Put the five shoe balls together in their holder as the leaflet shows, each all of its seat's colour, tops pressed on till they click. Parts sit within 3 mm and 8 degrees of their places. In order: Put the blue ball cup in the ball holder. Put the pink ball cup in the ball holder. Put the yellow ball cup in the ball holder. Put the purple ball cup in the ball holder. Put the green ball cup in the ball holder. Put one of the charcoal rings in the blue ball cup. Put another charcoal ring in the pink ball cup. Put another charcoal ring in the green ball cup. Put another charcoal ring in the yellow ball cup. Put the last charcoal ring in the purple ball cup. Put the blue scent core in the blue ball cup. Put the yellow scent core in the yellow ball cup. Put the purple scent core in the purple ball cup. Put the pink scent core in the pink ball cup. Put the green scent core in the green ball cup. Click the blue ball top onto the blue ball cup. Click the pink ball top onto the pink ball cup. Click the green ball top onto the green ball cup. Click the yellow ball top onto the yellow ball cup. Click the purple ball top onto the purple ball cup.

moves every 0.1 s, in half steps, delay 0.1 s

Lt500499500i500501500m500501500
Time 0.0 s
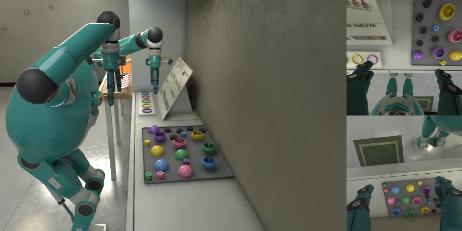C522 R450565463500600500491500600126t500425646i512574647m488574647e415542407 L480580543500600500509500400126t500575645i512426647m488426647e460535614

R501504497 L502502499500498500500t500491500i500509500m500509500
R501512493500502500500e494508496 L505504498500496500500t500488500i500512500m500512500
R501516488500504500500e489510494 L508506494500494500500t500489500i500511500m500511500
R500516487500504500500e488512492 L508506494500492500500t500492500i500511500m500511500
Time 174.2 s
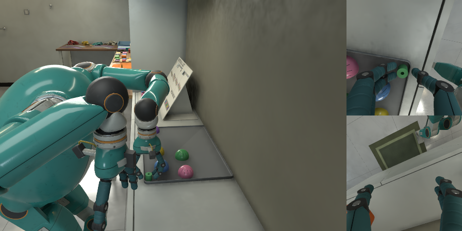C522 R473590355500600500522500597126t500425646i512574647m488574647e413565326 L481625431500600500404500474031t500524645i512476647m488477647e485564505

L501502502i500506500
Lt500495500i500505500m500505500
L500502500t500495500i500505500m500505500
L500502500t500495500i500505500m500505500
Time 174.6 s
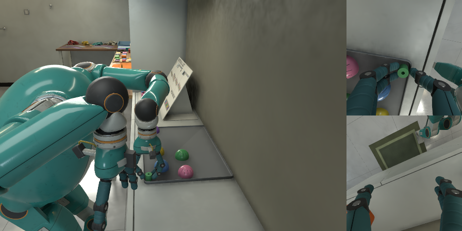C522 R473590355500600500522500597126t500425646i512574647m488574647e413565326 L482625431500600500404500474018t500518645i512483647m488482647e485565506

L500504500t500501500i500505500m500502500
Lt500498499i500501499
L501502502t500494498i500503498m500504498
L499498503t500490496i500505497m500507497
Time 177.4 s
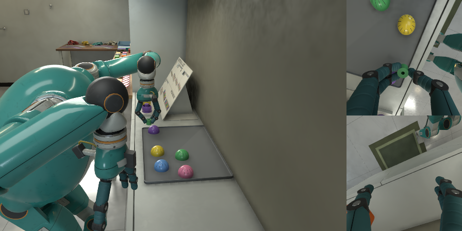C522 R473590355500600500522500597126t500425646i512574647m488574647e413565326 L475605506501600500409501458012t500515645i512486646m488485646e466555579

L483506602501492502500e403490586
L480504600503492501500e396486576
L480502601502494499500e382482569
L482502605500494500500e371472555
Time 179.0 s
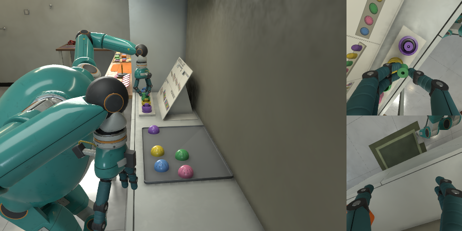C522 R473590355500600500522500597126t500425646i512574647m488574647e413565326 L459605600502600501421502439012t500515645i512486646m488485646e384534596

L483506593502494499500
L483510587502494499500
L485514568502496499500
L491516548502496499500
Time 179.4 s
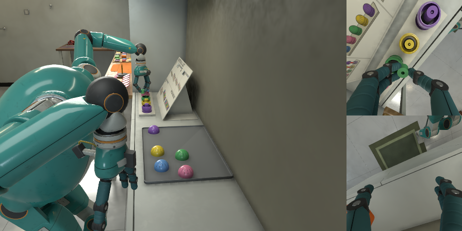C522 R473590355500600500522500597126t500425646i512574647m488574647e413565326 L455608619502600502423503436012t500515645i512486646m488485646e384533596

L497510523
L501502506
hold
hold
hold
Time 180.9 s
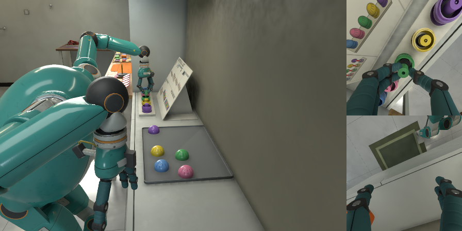C522 R473590355500600500522500597126t500425646i512574647m488574647e413565326 L460611622502600502424503435012t500516645i512487646m488486646e390536599

L500514500
L500516500
L501516502
L501514502
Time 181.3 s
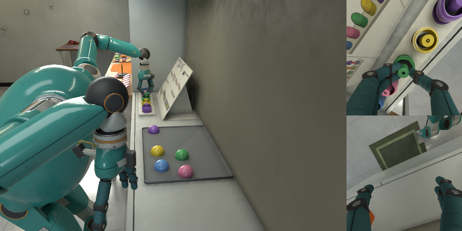C522 R473590355500600500522500597126t500425646i512574647m488574647e413565326 L460615622502600502424503435012t500516645i512487646m488486646e390536599

hold
hold
hold
Lt500496498i500503499m500503499
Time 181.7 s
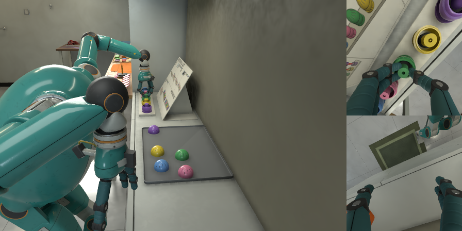C522 R473590355500600500522500597126t500425646i512574647m488574647e413565326 L460616623502600502424503435012t500516645i512487646m488486646e391536599

L500498500t500500499i500501500m500501500
L498496501t500502500i500498500m500498500
L498494501t500503500i500497500m500497500
L500486500t500503500i500496500m500496500
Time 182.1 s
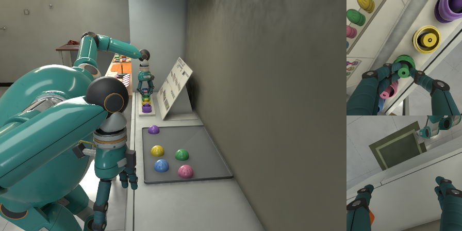C522 R473590355500600500522500597126t500425646i512574647m488574647e413565326 L460615623502600502424503435016t500518645i512485646m488484646e390536599

L501476497t500508500i500492500m500491500e494504501
L503464483500496500500t500515500i500484500m500484500
L506458464498492501500t500520500i500478500m500479500
L509466434498486501500t500516500
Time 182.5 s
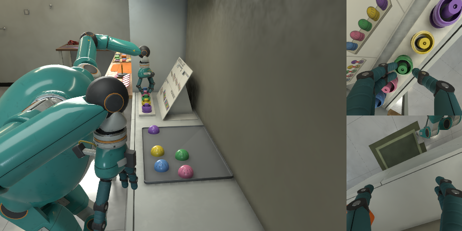C522 R473590355500600500522500597126t500425646i512574647m488574647e413565326 L461608619502600502426503433044t500532645i512471646m488470646e388536599

L515480407500480500500i500489500m500490500
L519492397501478502500
L520500394498478501500
L523502393498478501500
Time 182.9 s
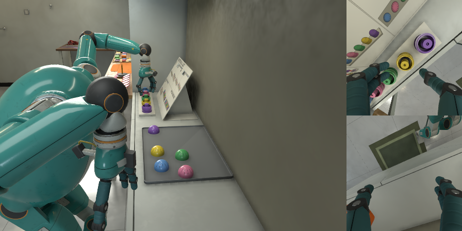C522 R473590355500600500522500597126t500425646i512574647m488574647e413565326 L465605597502600503437503422063t500541645i512460646m488461646e390535599

L523500393498478501500
L523498391498478501500
L521496392497476499500
L521498396497476499500
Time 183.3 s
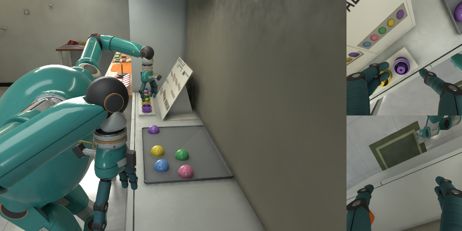C522 R473590355500600500522500597126t500425646i512574647m488574647e413565326 L470605573501600503452503412063t500541645i512460646m488461646e401540602

L522502400498478501500
L522504400498478501500e598540503
L521504398498476501500e605536494
L517504398498476501500
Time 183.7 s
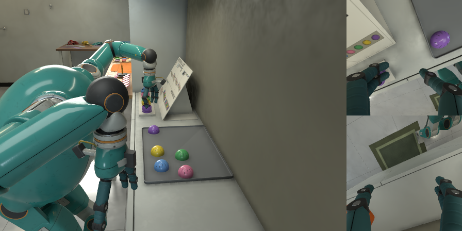C522 R473590355500600500522500597126t500425646i512574647m488574647e413565326 L474606550500600502468502405063t500541645i512460646m488461646e423548603

L514504397498476501500
L517502398500478500500
L522500400500478500500
L526500398497476499500e605516436
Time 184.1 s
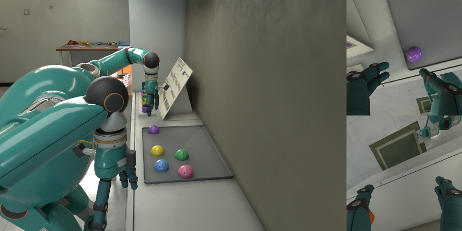C522 R473590355500600500522500597126t500425646i512574647m488574647e413565326 L478606527500600502484502401063t500541645i512460646m488461646e448555594

L527500395497476499500e598506426
L523496397498478501500
L520492399498478501500
L518496399499476498500
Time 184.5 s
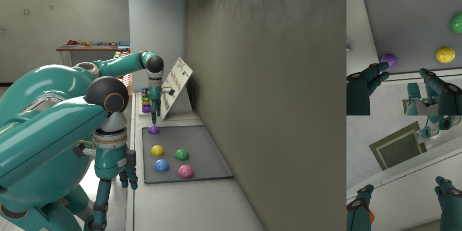C522 R473590355500600500522500597126t500425646i512574647m488574647e413565326 L484605504499600501502501400063t500541645i512460646m488461646e469556576

L517498398499478498500
L518500395497478499500
L517500393497478499500e545490400
L517502393499478498500
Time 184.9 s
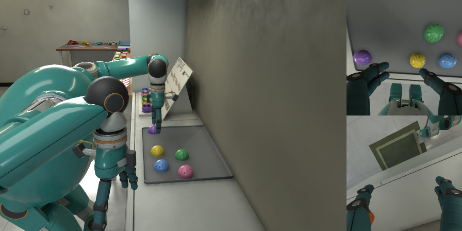C522 R473590355500600500522500597126t500425646i512574647m488574647e413565326 L487605481499600501519501402063t500541645i512460646m488461646e481555554

L517502393499478498500
L517504398497478499500
L518508404497478499500
L515524418497480499500
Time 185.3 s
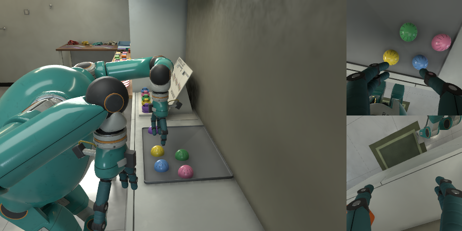C522 R473590355500600500522500597126t500425646i512574647m488574647e413565326 L491606458499600501536501407063t500541645i512460646m488461646e486555532

L511538433499484498500
L507546462
L504542485497498499500
L503526497
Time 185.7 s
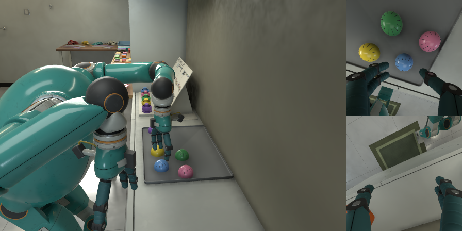C522 R473590355500600500522500597126t500425646i512574647m488574647e413565326 L493615448500600500543500410063t500541645i512460646m488461646e487559523

L500508500500500500500
hold
hold
hold
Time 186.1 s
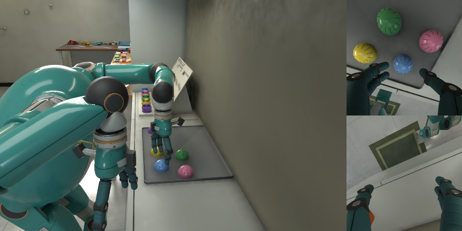C522 R473590355500600500522500597126t500425646i512574647m488574647e413565326 L493616448500600500543500410063t500541645i512460646m488461646e487560523

hold
hold
L498512501
L495528504
L495536504
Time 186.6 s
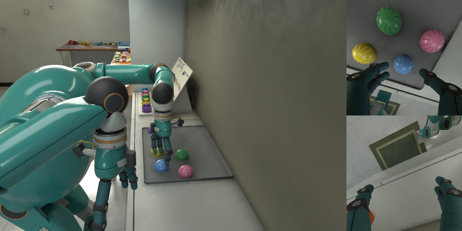C522 R473590355500600500522500597126t500425646i512574647m488574647e413565326 L493619449500600500543500410063t500541645i512460646m488461646e487562523

L498536501
L498530501
L501522502
L501512502
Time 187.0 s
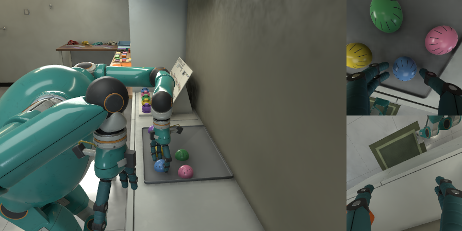C522 R473590355500600500522500597126t500425646i512574647m488574647e413565326 L492626449500600500543500410063t500541645i512460646m488461646e487565524

hold
hold
L499502498t500496500i500504500m500504500
Lt500495500i500505500m500505500
L500502500t500495500
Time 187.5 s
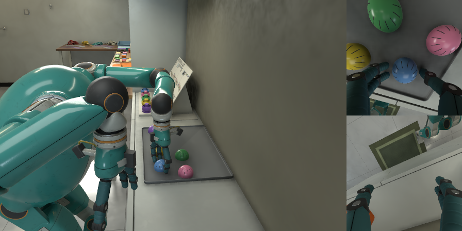C522 R473590355500600500522500597126t500425646i512574647m488574647e413565326 L492626449500600500543500410058t500538645i512463646m488463646e487566523

L500502500t500495500i500505500m500505500
Lt500495500i500505500m500505500
L501502497t500495500i500505500m500505500
Lt500501500i500505500m500500501
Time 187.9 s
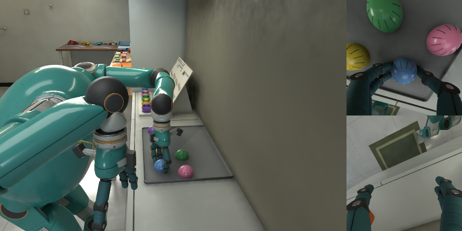C522 R473590355500600500522500597126t500425646i512574647m488574647e413565326 L492627449500600500543500410049t500534645i512467646m488467646e487566523

Lt500498500i500502500m500502500
Lt500491498i500506499m500507499
L500500500t500483496i500509498m500511498
L500484500t500482495i500512497m500513497
L500464500i500513497m500514497
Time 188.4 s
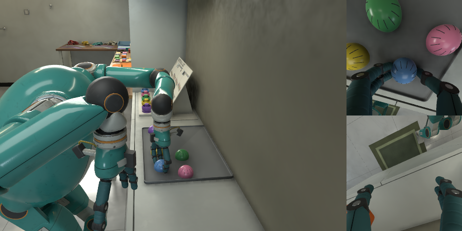C522 R473590355500600500522500597126t500425646i512574647m488574647e413565326 L492625449500600500543500410046t500532645i512469646m488468646e487565523

L502452499
L503452497
L501470497
hold
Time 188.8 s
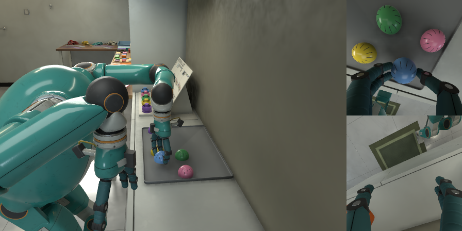C522 R473590355500600500522500597126t500425646i512574647m488574647e413565326 L493616448500600500543500410046t500532645i512469646m488468646e487560523

hold
hold
L500476504500498500500
L500454513500492500500
L494448545500478500500
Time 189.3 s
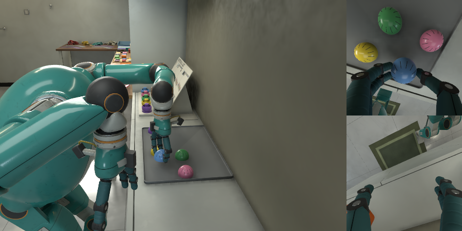C522 R473590355500600500522500597126t500425646i512574647m488574647e413565326 L493613449500600500544500410046t500532645i512469646m488468646e487557524

L490456575500464500500
L490476597500454500500
L489494606501450502500
L488502609501448502500
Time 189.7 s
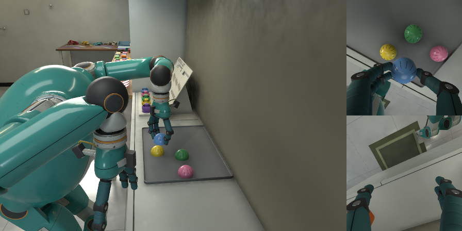C522 R473590355500600500522500597126t500425646i512574647m488574647e413565326 L491605467500600500568499427046t500532645i512469646m488468646e484554544

L486504608501448502500e463490607
L483504607500448500500e454488602
L482504605500448500500e447494597
L485504606501448502500
